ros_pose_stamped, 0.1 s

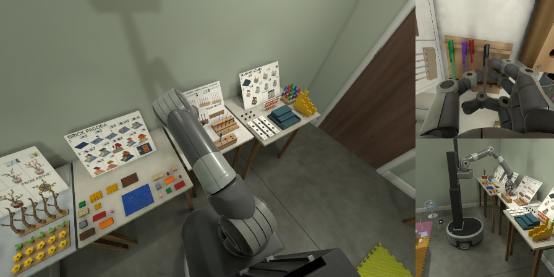R 678 -2 822, 3 1 -100, -97 -24 -4, 12, tips 0 -17 176, 30 20 178, 0 18 178, -30 -25 119. Base. Head -20 52. Camera 11 131 1716, 58 -21 -79, -34 -94 0
pose: {position: {x: 0.6781, y: -0.0021, z: 0.8217}, orientation: {x: -0.788, y: 0.616, z: -0.011, w: 0.014}}
gripper: {position: 0.0118}
thumb: {thumb_x: 0.0000, thumb_y: -0.0170, thumb_z: 0.1756}
index: {index_x: 0.0303, index_y: 0.0204, index_z: 0.1780}
middle: {middle_x: 0.0000, middle_y: 0.0181, middle_z: 0.1779}
ring: {ring_x: -0.0303, ring_y: -0.0250, ring_z: 0.1191}
base: {forward: 0.0000, left: 0.0000, turn_left: 0.000}
head: {pan: -0.350, tilt: 0.903}

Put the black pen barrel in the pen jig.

pose: {position: {x: 0.6782, y: -0.0020, z: 0.8146}, orientation: {x: -0.789, y: 0.615, z: -0.010, w: 0.012}}
gripper: {position: 0.0116}
thumb: {thumb_x: 0.0000, thumb_y: -0.0171, thumb_z: 0.1756}
index: {index_x: 0.0303, index_y: 0.0206, index_z: 0.1784}
middle: {middle_x: 0.0000, middle_y: 0.0182, middle_z: 0.1778}
ring: {ring_x: -0.0303, ring_y: -0.0253, ring_z: 0.1198}
